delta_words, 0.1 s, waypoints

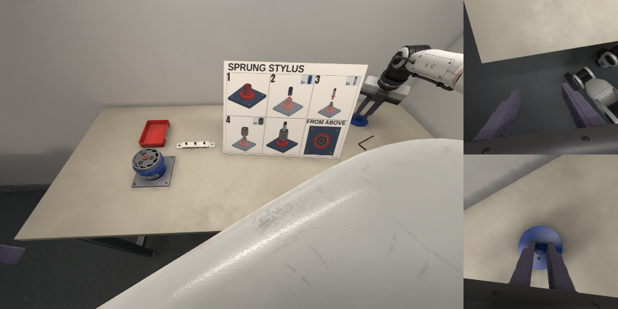R 553 467 557, 11 98 16, 81 0 -58, 21. L -406 316 28, 0 100 0, 100 0 2, 75. Base. Head -30 53. Camera 489, 0 80 60, 100 0 0

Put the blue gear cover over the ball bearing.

R left 2 up 32 near 1 tipaway 0 close 21 L right 1 tipnear 1 B500500500 E503497
